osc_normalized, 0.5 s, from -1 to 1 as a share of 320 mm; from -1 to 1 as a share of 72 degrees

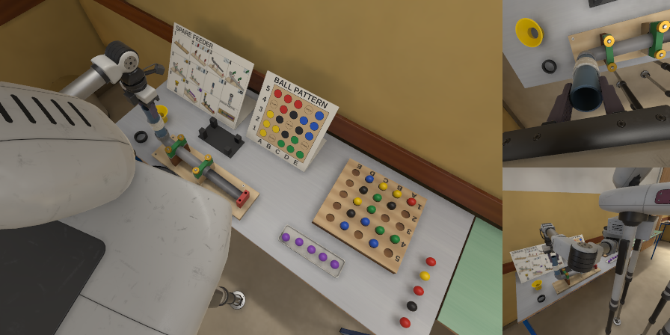R 549 272 1038, -1 1 -100, -25 -97 -1, 39. Base. Camera 129 -273 1770, 42 18 -89, 37 -93 -1

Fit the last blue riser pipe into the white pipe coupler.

[0.000, 0.000, 0.000, 0.000, 0.000, 0.000, 0.01, 0.000, 0.000, 0.000]
